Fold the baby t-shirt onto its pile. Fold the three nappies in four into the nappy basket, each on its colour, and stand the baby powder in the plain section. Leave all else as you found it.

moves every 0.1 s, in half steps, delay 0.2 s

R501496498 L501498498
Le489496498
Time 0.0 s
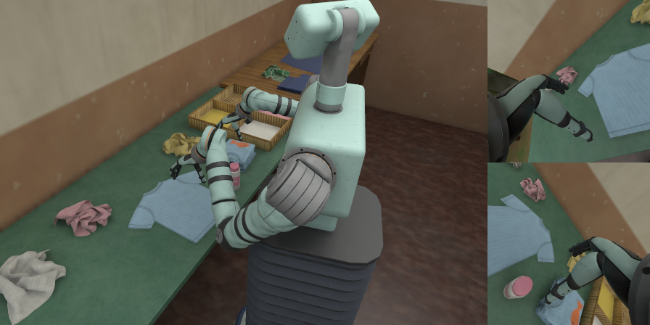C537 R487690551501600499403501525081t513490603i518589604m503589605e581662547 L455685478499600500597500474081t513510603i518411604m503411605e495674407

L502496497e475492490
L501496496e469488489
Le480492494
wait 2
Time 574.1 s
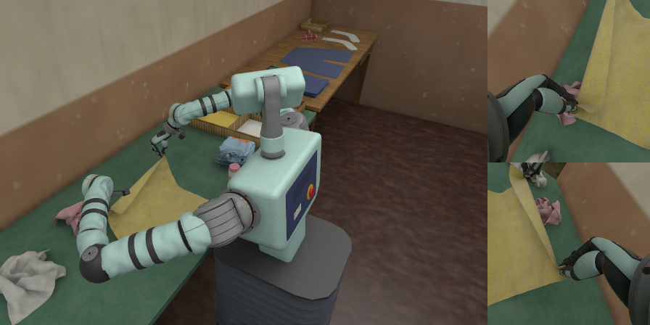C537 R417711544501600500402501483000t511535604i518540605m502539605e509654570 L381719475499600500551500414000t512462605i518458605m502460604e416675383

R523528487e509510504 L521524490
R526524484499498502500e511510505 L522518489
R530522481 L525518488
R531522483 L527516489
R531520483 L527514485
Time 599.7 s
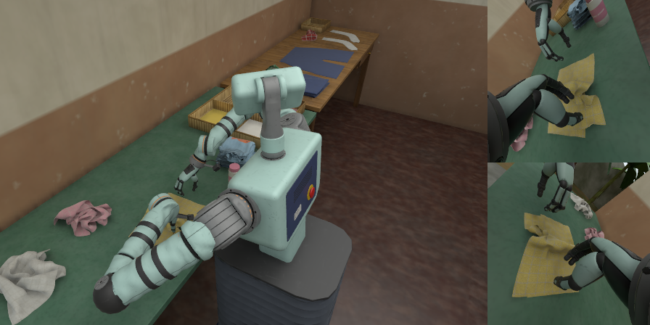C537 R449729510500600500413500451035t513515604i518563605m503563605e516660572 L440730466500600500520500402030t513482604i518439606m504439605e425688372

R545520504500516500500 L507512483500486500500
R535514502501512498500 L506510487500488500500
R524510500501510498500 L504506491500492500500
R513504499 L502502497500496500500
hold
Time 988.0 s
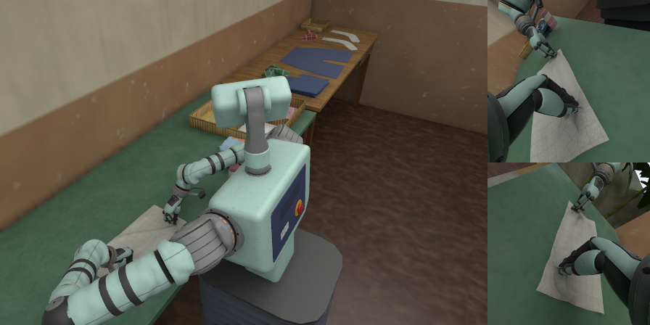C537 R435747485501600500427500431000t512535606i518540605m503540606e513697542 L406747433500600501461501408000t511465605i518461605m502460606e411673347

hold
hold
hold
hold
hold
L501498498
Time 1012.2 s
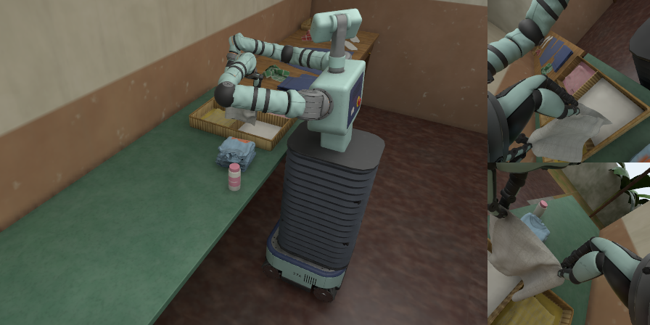C537 R486680653501600500454500411000t513530604i518541605m504540606e559657700 L518680637500600501455501411000t513470605i518458605m502459605e487640546

B500447500
B501450500
B501454501
B500458501
B500462500
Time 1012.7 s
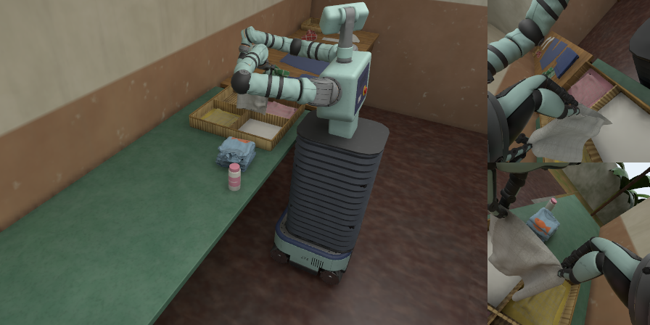C537 R500680680501600500455500411000t513530604i518541605m504540606e573657727 L532680664500600501455501411000t513470605i518458605m502459605e501640573

L502496494 B500467500
B500472500
B501476500
B501480500
B500485500
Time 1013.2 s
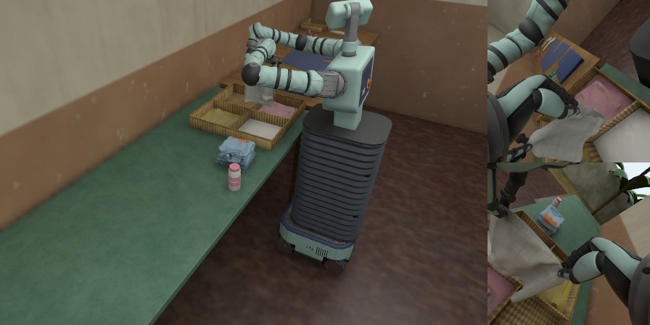C537 R509680698501600500455500411000t513530604i518541605m504540606e582657745 L541680682500600500455500411000t513470605i518458605m502459605e510640590

B500490500
hold
hold
hold
hold
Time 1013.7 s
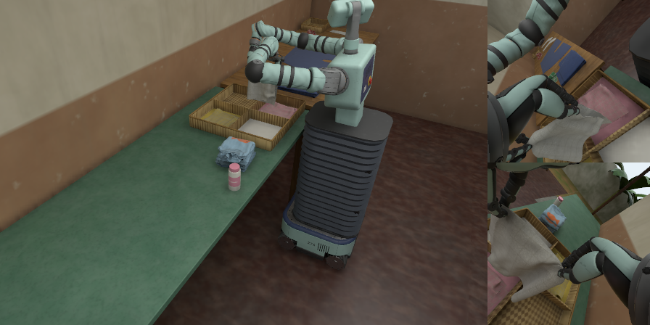C537 R512680705501600500455500411000t513530604i518541605m504540606e585657751 L544680688500600500455500411000t513470605i518458605m502459605e513640597

hold
hold
hold
hold
hold
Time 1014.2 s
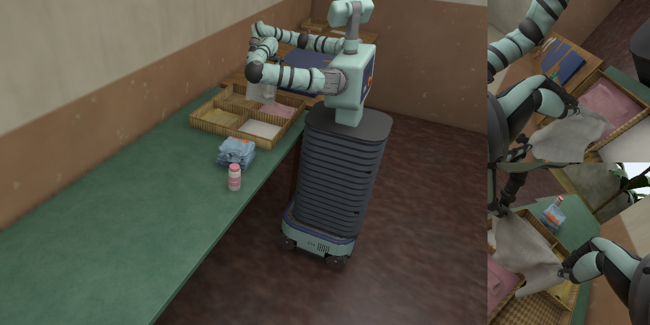C537 R511680704501600500455500411000t513530604i518541605m504540606e585657751 L544680687500600501455501411000t513470605i518458605m502459605e513640596

hold
hold
hold
hold
hold
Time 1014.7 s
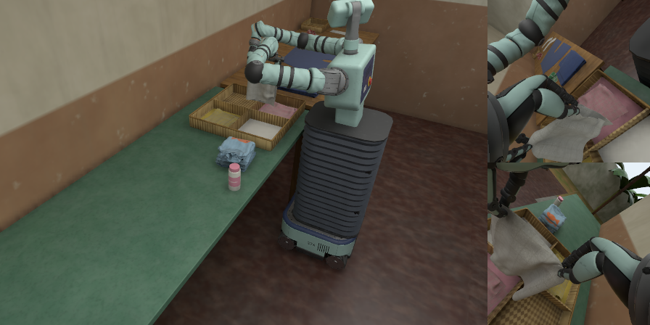C537 R511680704501600500455500411000t513530604i518541605m504540606e585657751 L544680687500600501455501411000t513470605i518458605m502459605e513640596

hold
hold
hold
hold
hold
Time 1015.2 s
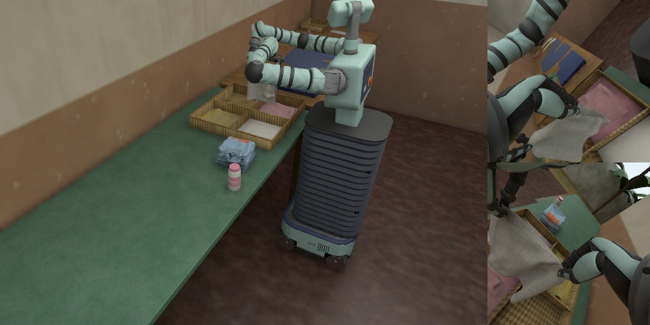C537 R511680704501600500455500411000t513530604i518541605m504540606e585657751 L544680687500600501455501411000t513470605i518458605m502459605e513640596

hold
hold
hold
hold
hold
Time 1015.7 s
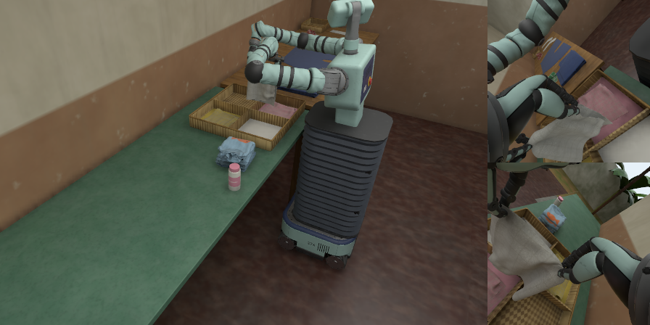C537 R511680704501600500455500411000t513530604i518541605m504540606e585657751 L544680687500600501455501411000t513470605i518458605m502459605e513640596

hold
hold
hold
hold
hold
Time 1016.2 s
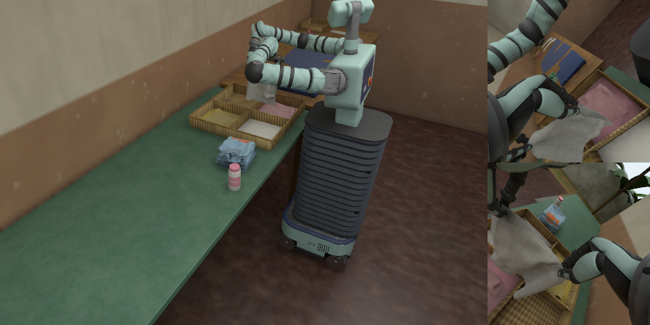C537 R511680704501600500455500411000t513530604i518541605m504540606e585657751 L544680687500600501455501411000t513470605i518458605m502459605e513640596

hold
hold
hold
hold
hold
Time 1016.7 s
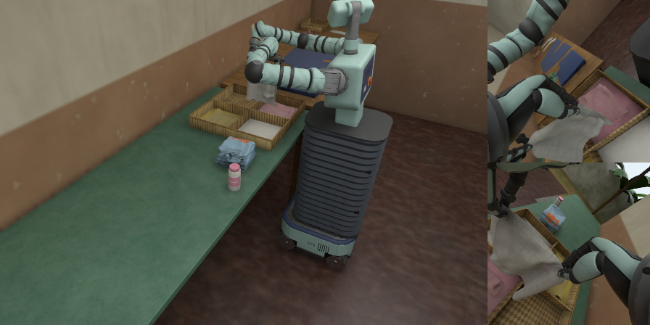C537 R511680704501600500455500411000t513530604i518541605m504540606e585657751 L544680687500600501455501411000t513470605i518458605m502459605e513640596

hold
hold
hold
R519498501 L519500501
R537500503 L537502503
R552504506 L553504507
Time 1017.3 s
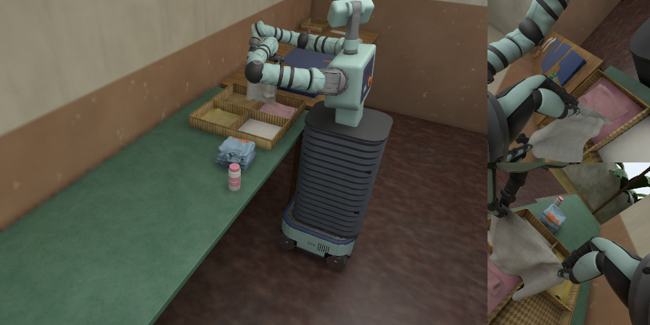C537 R512680704501600500455500411000t513530604i518541605m504540606e585657751 L544680687500600501455501411000t513470605i518458605m502459605e513640596

R560510507 L562508508500502500500
R559516506 L560512507
R552520506 L553514504500502500500
R541522504 L541518504
R532524503501502498500 L531520504500502500500
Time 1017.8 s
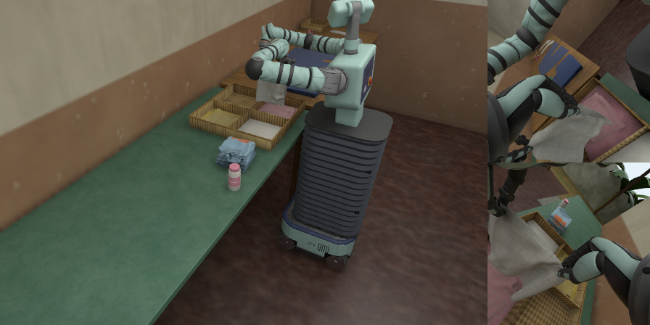C537 R526683706500600500455500411000t513530604i518541605m504540606e594660760 L558683690500600501454501411000t513470605i518458605m502459605e514639603

R522526500 L519522504
R512530501 L512524501
R507540500 L507530500
R503548499 L504538501
R501548498 L500542500
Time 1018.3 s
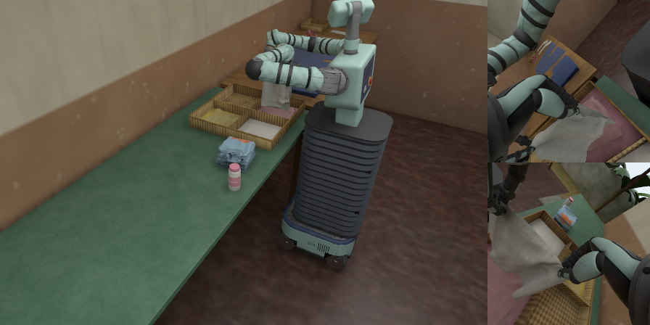C537 R532692707501600500454501411000t513530604i518541605m504540606e601665764 L564690691500600500453500412000t513470605i518458605m502459605e514642608

R501544498 L499538497
R498532492m500489494 L498528492
R495520482 L494520481
R487514469 L485516465
R478510454 L477514453
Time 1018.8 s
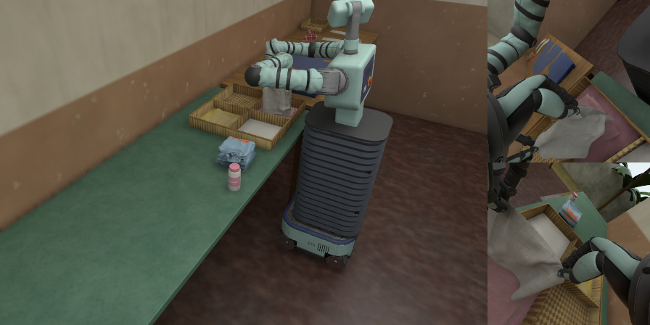C537 R531704706501600500454501411000t513530604i518541605m504540606e602673763 L564700690500600500453500412000t513470605i518458605m502459605e513649608

R475508449 L473512450
R475508449 L474512453
R478510454 L477514455
R481512460 L481514458
R482512463 L483514462
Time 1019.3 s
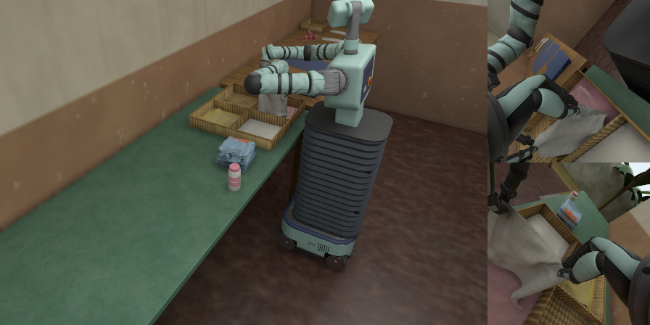C537 R525707694501600501454501411000t513530604i518541605m504540606e594675756 L557705678500600501453501412000t513470605i518458605m502459605e513652594

R482512463 L483516462
R482514463 L481518460
R482514463 L481520460
R483518464 L483522464
R483522464 L485524465
